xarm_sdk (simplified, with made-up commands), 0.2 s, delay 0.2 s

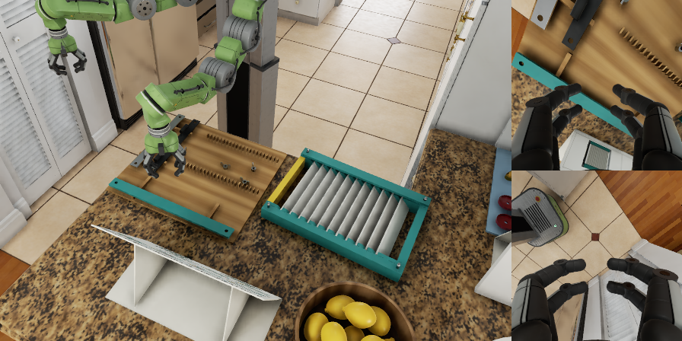R 490 -347 114, 0 0 -100, 90 -43 1, 27, tips 18 -21 130, 18 22 131, -18 22 131, -18 -21 131. L 589 301 112, 0 1 -100, -76 65 0, 45, tips 19 30 146, 18 -30 146, -18 -30 147, -18 30 146. Base. Camera 1123 1068 1053, -54 -43 -72, -65 76 3
right.set_servo_cartesian([489.7, -347.1, 113.9, 179.7, 0.1, 64.6])
right.set_gripper_position(180)
right.move_thumb(18.4, -21.2, 130.2)
right.move_index(18.4, 21.5, 131.0)
right.move_middle(-18.4, 21.5, 130.5)
right.move_ring(-18.4, -21.2, 131.0)
left.set_servo_cartesian([589.5, 301.3, 111.5, 179.7, 0.3, -130.9])
left.set_gripper_position(301)
left.move_thumb(18.6, 30.3, 146.5)
left.move_index(18.4, -30.4, 146.4)
left.move_middle(-18.4, -30.3, 146.5)
left.move_ring(-18.4, 30.0, 146.4)
base.move(0.0, 0.0, 0.0)

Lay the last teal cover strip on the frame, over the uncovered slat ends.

right.set_servo_cartesian([489.6, -347.5, 113.7, 179.7, 0.1, 64.6])
right.set_gripper_position(179)
right.move_thumb(18.4, -20.9, 130.4)
right.move_index(18.4, 21.3, 130.9)
right.move_middle(-18.4, 21.3, 130.4)
right.move_ring(-18.4, -21.5, 131.1)
left.set_servo_cartesian([654.8, 235.4, 114.1, 180.3, -0.2, -92.9])
left.set_gripper_position(300)
left.move_thumb(18.6, 30.4, 146.5)
left.move_index(18.4, -30.2, 146.4)
left.move_middle(-18.4, -30.5, 146.5)
left.move_ring(-18.4, 30.2, 146.4)
